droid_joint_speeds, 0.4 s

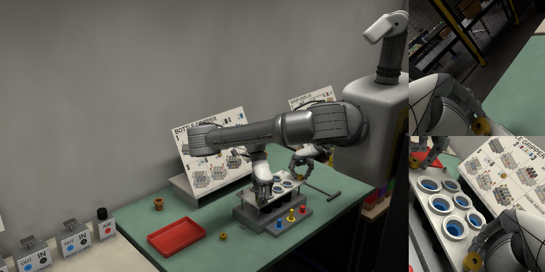R joints 12 49 -63 138 3 -71 52, 399 -138 148, -1 1 -100, 88 47 0, 22, tips 15 31 134, 26 70 135, 7 68 134, -11 46 61. L joints 64 38 -86 116 99 -92 -114, 400 123 149, 0 0 -100, 92 -40 0, 21, tips 15 -31 134, 26 -69 135, 7 -68 135, -11 -46 60. Torso joints 914. Base. Camera -432 1122 1016, 69 -59 -42, -66 -75 -1

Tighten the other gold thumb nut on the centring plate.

[0.02, 0.03, -0.01, 0.00, 0.04, 0.04, -0.04, 0.78, -0.003, -0.045, 0.012, 0.005, 0.025, 0.005, 0.000, 0.014, 0.004, 0.000, 0.000, 0.000, -0.01, 0.01, 0.01, -0.02, 0.02, 0.02, 0.03, 0.78, 0.000, 0.046, 0.013, 0.003, -0.024, 0.006, 0.001, -0.020, 0.008, 0.000, 0.000, 0.000, 0.000, 0.000, 0.000, 0.000]
